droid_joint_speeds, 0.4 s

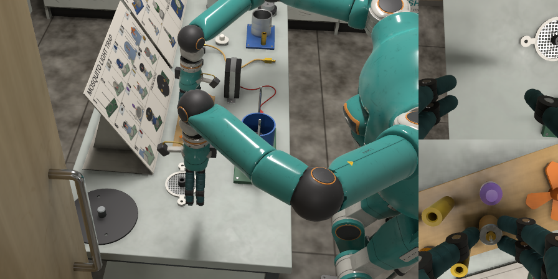R joints 109 50 -85 78 97 -78 -23, 592 -126 41, 1 5 -100, 26 96 5, 17, tips 0 -17 146, 12 17 147, -12 16 147. L joints 112 74 -76 95 -78 91 -44, 535 261 152, 0 0 -100, 1 -100 0, 69, tips 0 46 145, 12 -40 147, -12 -39 147. Torso joints 404. Base. Camera 444 1130 1140, 5 -72 -69, -100 -8 1

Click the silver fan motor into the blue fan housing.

[0.22, 0.09, 0.04, 0.13, 0.17, -0.19, -0.16, 1.00, 0.000, 0.007, -0.003, 0.000, -0.011, -0.005, 0.000, -0.011, -0.003, 0.01, 0.00, 0.00, 0.00, 0.00, 0.01, 0.00, 0.69, 0.000, -0.033, 0.000, 0.000, 0.026, 0.000, 0.000, 0.026, 0.000, -0.003, 0.000, 0.000, 0.000]
